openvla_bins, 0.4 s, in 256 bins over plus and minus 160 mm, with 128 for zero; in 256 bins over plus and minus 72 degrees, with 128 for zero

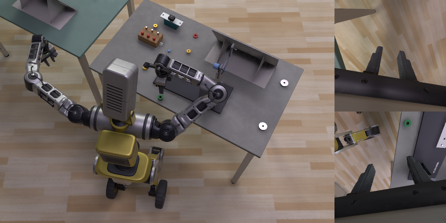R -22 -133 1729, 1 44 90, 20 -88 43, 66. L -708 -300 2060, 1 44 90, -66 68 -33, 32. Base. Camera 1826, -1 -44 -90

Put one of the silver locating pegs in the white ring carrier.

129 128 128 128 128 128 153 129 128 128 128 128 128 73 139 127 116
